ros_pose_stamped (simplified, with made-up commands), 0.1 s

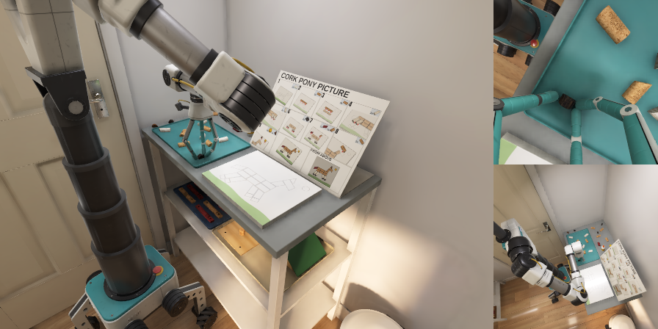R 346 -103 16, -1 1 -100, 99 -11 -1, 20, tips 0 -36 199, 6 3 199, -5 4 200. Base. Camera -180 -805 532, 61 57 -55, 68 -73 0
pose: {position: {x: 0.3459, y: -0.1025, z: 0.0159}, orientation: {x: -0.745, y: -0.667, z: 0.000, w: 0.005}}
gripper: {position: 0.0199}
thumb: {thumb_x: 0.0000, thumb_y: -0.0356, thumb_z: 0.1987}
index: {index_x: 0.0062, index_y: 0.0028, index_z: 0.1992}
middle: {middle_x: -0.0052, middle_y: 0.0040, middle_z: 0.1996}
base: {forward: 0.0000, left: 0.0000, turn_left: 0.000}

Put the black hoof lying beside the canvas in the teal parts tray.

pose: {position: {x: 0.3489, y: -0.1029, z: 0.0244}, orientation: {x: -0.745, y: -0.667, z: 0.001, w: 0.005}}
gripper: {position: 0.0198}
thumb: {thumb_x: 0.0000, thumb_y: -0.0357, thumb_z: 0.1987}
index: {index_x: 0.0054, index_y: 0.0026, index_z: 0.1988}
middle: {middle_x: -0.0047, middle_y: 0.0052, middle_z: 0.2001}
